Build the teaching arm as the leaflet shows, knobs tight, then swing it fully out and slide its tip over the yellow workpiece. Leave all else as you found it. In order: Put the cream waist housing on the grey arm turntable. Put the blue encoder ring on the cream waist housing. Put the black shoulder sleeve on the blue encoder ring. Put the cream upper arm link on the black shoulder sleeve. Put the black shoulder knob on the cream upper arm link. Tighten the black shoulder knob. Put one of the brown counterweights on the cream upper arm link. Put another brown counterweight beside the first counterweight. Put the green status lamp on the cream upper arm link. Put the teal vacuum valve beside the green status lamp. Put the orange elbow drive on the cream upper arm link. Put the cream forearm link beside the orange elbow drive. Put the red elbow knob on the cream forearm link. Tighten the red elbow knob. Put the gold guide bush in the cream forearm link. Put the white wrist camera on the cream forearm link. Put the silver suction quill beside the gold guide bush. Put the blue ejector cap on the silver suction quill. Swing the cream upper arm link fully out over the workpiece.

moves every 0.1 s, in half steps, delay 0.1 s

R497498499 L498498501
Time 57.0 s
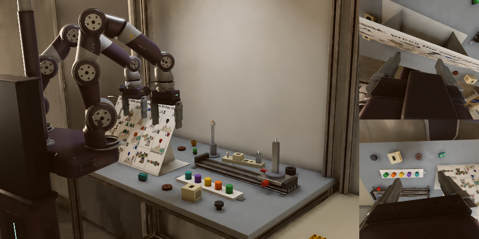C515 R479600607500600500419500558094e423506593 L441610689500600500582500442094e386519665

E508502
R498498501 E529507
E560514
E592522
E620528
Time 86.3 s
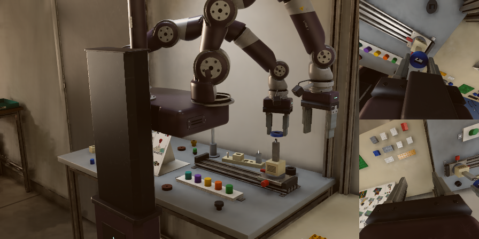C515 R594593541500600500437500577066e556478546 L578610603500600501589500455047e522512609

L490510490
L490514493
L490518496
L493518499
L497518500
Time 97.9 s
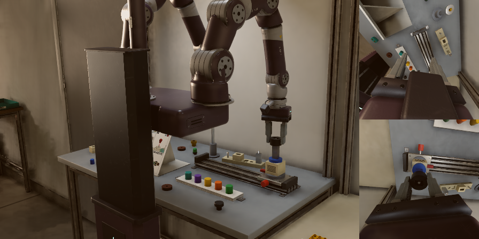C515 R577617601500600500412500547041e559494586 L516593657500600500598500522062e484477638

R497550500 L428480527500474500500
R497542500 L414476530500464500500
R496532501 L412474531500462500500
R497522503501500499515 L418476529501464501500
R499510501 L427480526501470501500
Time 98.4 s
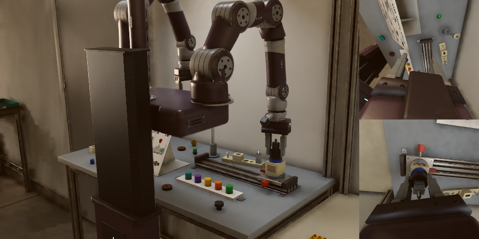C515 R577630601500600500412500547041e564505590 L498588664501600499588499547062e470471639

R499496501 L435484523500476503500e469488500
R499466501 L448486519500482503500e477488500
R499434501 L460488511500488503500
R496416501 L476492504
R494416511 L492494500501498501500
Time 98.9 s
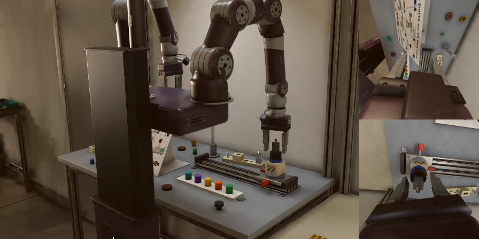C515 R577624602501600500412500547056e562499589 L482583670501600499577500564062e462468638

R497450548499502501504
R499490586499502501503 L499500499501500501500
R499518603
R495532605501502501500
R485536603501504501500
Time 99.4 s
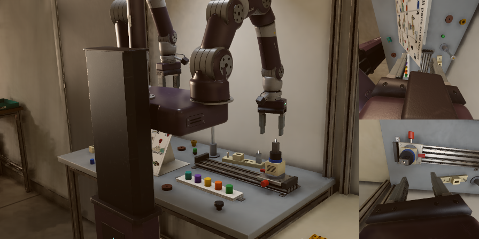C515 R576614618500600499412501548059e555495595 L481583670500600500576500565062e461468637

R476534600503504500503
R464534596503504500500
R452538593
R442540592503502500500 L499498499
R437542589503504500500
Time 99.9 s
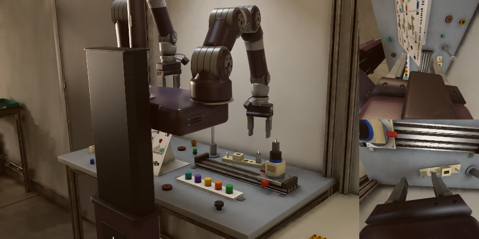C515 R569625646500600499414500551062e550510612 L481583670500600500576500565062e461468637

R437542578
R441542565503502500500
R453544550
R469548534
R486544517
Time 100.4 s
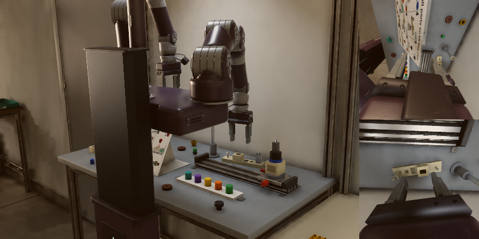C515 R553637666500600499415501553062e539526623 L481583671500600500576500565062e461468637

R497538506
R500522500
hold
hold
hold
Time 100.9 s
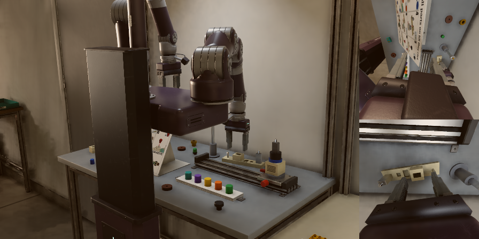C515 R551645669500600500415500553062e538535625 L481583671500600500576500565062e461468637

hold
hold
R501500496 L501498496
hold
L501498496
hold
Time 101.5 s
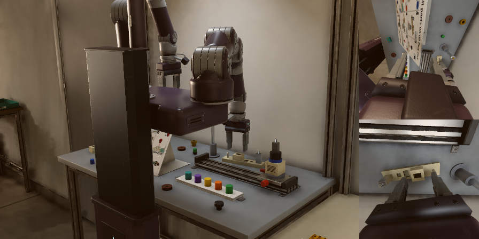C515 R551645668500600500415500553062e538535625 L481583670500600500576500565062e461468637

hold
R503520494500504500496
R504542490500506500500
R503546492
R501536496
R500522497
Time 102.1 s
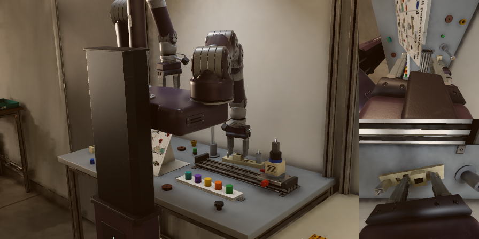C515 R552653667500600500417500555058e539541625 L481583670500600500576500565062e461468637

R501508499
hold
hold
R500498497500500500460
R500498497500500500460
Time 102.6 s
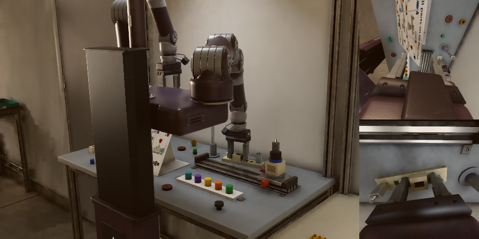C515 R552656667500600500417500555058e539545625 L481583670500600500576500565062e461468637

R500498497500500500460
R500498497500500500490
R500498497500500500490
R501496499501500499490
R501490499
R499468499500500500500
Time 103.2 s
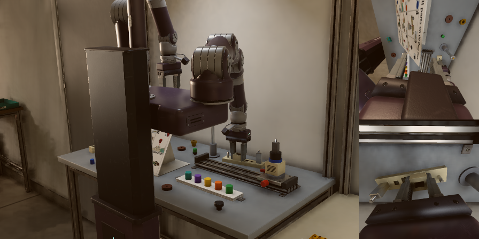C515 R552656667500600500417500555038e539545625 L481583670500600500576500565062e461468637

R499444499
R499426499
R499420496
R500418497
R500418497
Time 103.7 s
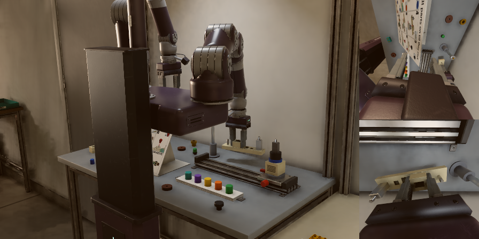C515 R552639667500600501417500555038e539530624 L481583670500600500576500565062e461468637

R500420497
R500420497
R501418496
R503420494
R500426494
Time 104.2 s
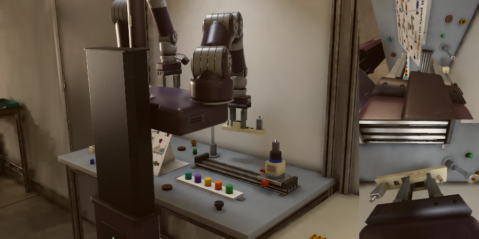C515 R552617667500600501417500555038e538513620 L481583670500600500576500565062e461468637

R499432496
R497444497
R496456499
R497474500
hold
